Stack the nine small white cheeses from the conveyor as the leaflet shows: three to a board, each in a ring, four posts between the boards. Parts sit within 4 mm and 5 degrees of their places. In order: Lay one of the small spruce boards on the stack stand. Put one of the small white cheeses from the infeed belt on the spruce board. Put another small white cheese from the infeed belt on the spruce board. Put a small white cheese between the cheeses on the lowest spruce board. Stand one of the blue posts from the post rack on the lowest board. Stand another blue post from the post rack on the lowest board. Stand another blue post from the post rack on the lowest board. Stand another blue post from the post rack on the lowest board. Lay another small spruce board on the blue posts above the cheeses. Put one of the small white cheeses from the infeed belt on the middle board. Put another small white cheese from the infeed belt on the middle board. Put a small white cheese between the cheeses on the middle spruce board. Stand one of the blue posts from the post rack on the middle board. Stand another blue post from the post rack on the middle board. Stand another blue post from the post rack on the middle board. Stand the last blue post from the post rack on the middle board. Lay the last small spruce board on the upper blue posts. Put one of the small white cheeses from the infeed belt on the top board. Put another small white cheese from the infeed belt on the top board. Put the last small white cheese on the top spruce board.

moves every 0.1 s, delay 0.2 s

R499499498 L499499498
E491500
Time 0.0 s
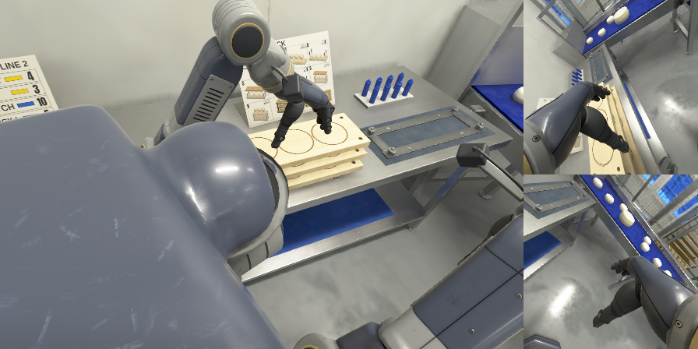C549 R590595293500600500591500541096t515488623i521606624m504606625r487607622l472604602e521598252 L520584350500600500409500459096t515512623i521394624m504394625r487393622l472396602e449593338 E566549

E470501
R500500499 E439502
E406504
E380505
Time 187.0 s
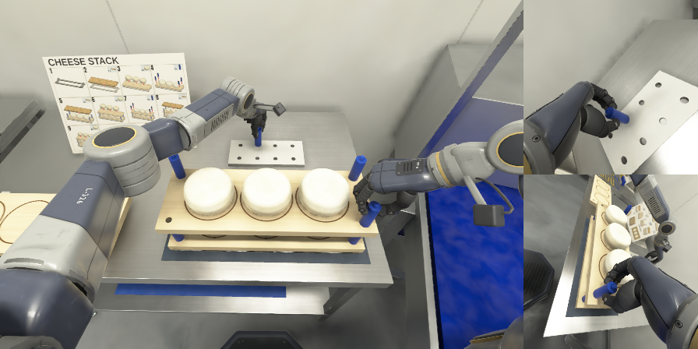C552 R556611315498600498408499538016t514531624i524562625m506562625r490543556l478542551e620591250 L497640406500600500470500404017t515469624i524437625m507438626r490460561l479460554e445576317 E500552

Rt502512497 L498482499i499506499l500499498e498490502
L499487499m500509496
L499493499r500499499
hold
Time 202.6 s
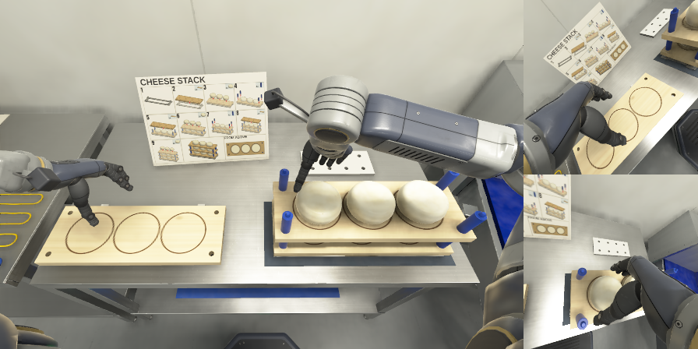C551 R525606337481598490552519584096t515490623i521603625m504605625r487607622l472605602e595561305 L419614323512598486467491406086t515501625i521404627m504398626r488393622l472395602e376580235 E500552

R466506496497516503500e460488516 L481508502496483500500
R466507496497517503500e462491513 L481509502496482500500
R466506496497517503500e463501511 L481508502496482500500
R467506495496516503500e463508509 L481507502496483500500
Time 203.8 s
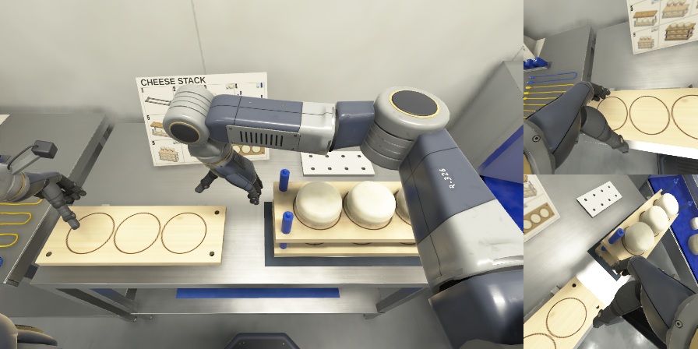C551 R479619333463593497591537518096t515488623i521606624m504606625r487607621l472605602e548562318 L392628327529594485547472416096t515512623i521394624m504394626r488393622l472395602e376581235 E500552

R480532497499506501500 L482507501496483500500
R482539497 L482507501496483500500
R488539497 L484507501496483500500e499499511
R495535498 L485507502497483500500e499498511
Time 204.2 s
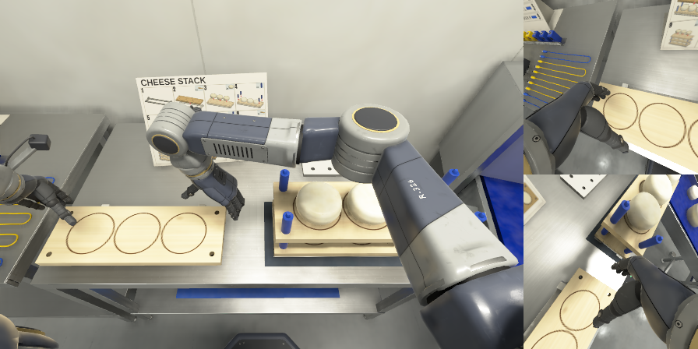C551 R469631332460592500592540500096t515488623i521606624m504606625r487607621l472605602e538568317 L383632328534593487568467434096t515512623i521394624m504394626r488393622l472395602e376580238 E500552

R500525499 L485506501497483500500e499498511
R502516500 L487506501496483499500e499498512
R501507499 L487506500496482499500
L487506500496482500500
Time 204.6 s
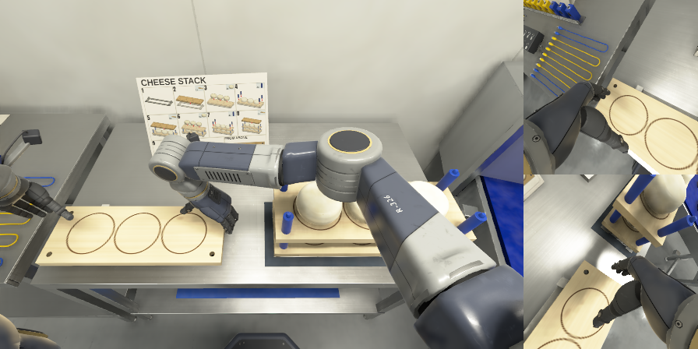C551 R465646332460592500592540500096t515488623i521606624m504606625r487607621l472605602e534576314 L376635330537592492582463456096t515512623i521394624m504394626r488393622l472395602e376580242 E500552

L488506500496483500500
L490505501496484500500
L490505501497486500500
L489507500498489500500
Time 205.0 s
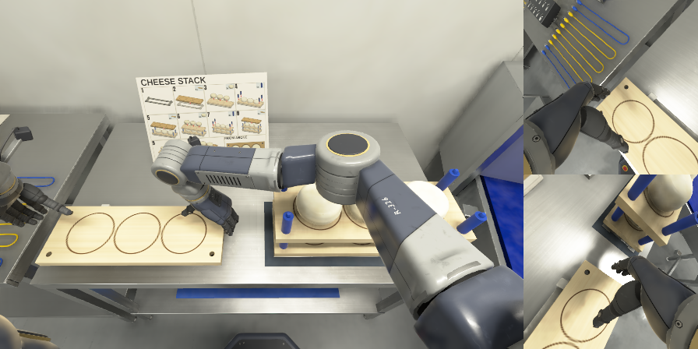C551 R465648332460592500592540500096t515488623i521606624m504606625r487607621l472605602e533576314 L370638330540591497590460483096t515512623i521394624m504394626r488393622l472395602e376580248 E500552

L485512501499494500500
L481516502
L487516501e501501507
L496513500e501502505
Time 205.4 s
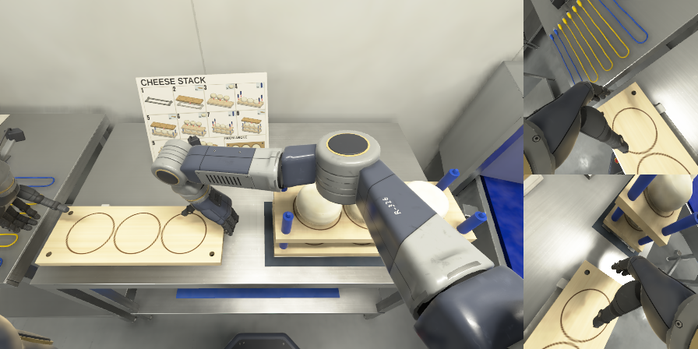C551 R465648332460592500592540500096t515488623i521606624m504606625r487607621l472605602e533576314 L364642331541591500591459500096t515512623i521394624m504394626r488393622l472395602e376581252 E500552

L500506499
L501501498500500500500
L501499498
hold
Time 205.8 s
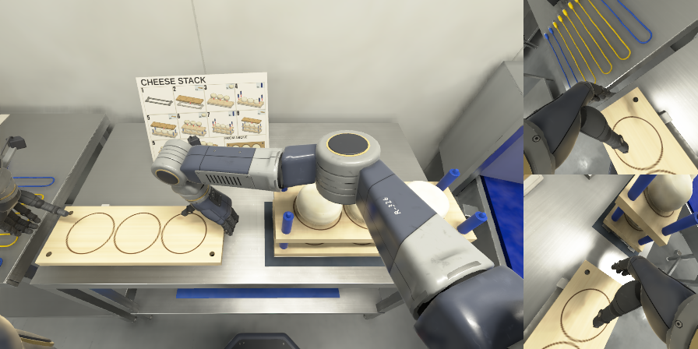C552 R465648332460592500592540500096t515488623i521606624m504606625r487607621l472605602e534576314 L360648332541591500591459500096t515512623i521394624m504394626r488393622l472395602e377582253 E500552

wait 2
R502500499 L502499499
L503498499
hold
L501499499
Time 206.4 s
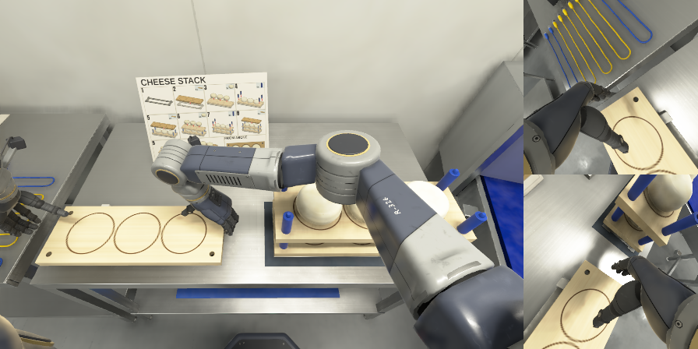C551 R465648332460592500592540500096t515488623i521606624m504606625r487607621l472605602e534576314 L360648332541591500591459500096t515512623i521394624m504394626r488393622l472395602e377582253 E500552

hold
hold
R502507498 L502507499
R502515498500501501500 L503515499
R501519498 L504518499500500501500
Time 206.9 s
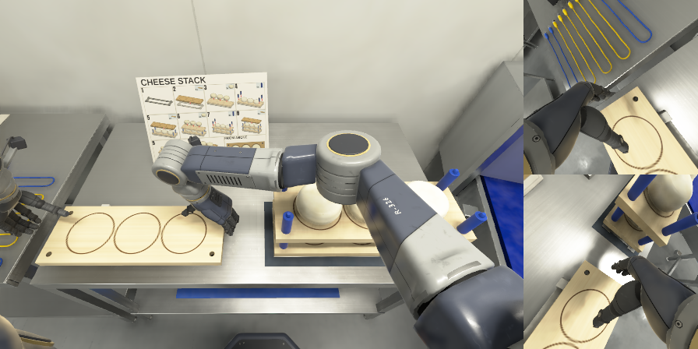C551 R465648332460592500592540500096t515488623i521606624m504606625r487607621l472605602e534576314 L361648332541591500591459500096t515512623i521394624m504394626r488393622l472395602e377583253 E500552

R501519498 L504517498
R499515498 L504514499
R498511499 L504510499
R495505499 L507505499
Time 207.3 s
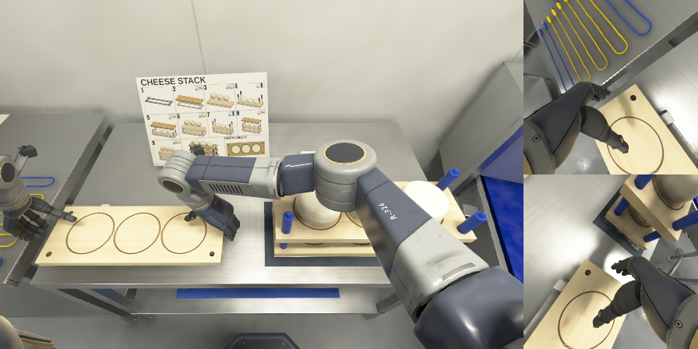C552 R465656331459591500591541500096t515488623i521606624m504606625r487607621l472605602e533581313 L362656332541591500591459500096t515512623i521394624m504394626r488393622l472395602e378586254 E500552

R492501499 L510501499
R491499499 L511499499e500499500
R491499499 L511499499e499497501
R490499498 L512499499
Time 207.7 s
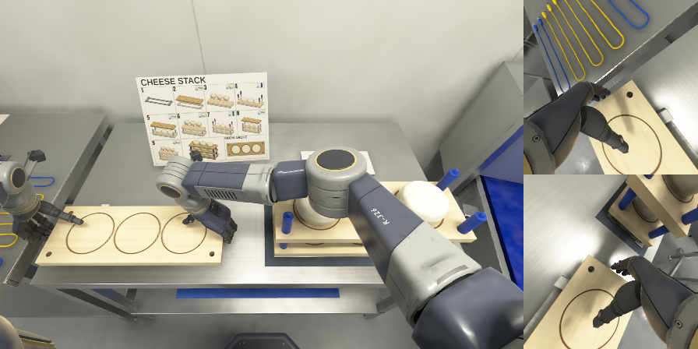C551 R463659331459591500591541500096t515488623i521606624m504606625r487607621l472605602e530582311 L364659332541591500591459500096t515512623i521394624m504394626r488393622l472395602e379589254 E500552

R490499498i500497501 L513499499i500504501
R492499498i500494502m500494501 Li500506502m500506501r499504501
R493497498i500491503m500491502r500494502 L509499500i500509504m500510502
R494490498i500490504m500489502r500493503 L509492500i500511504m500511502r500508502
